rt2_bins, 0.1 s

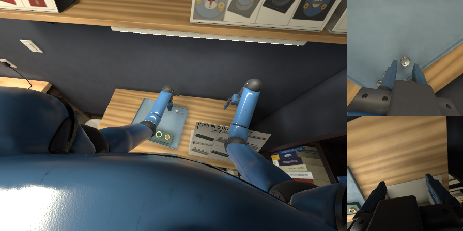R 575 -277 211, 0 0 -100, 0 -100 0, 94. L 568 178 49, 1 0 -100, 84 54 0, 37. Base. Camera 91 16 892, 44 11 -89, 25 -97 0

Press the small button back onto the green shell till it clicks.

0 128 128 128 128 128 128 0 128 128 127 128 128 128 211 128 128 128
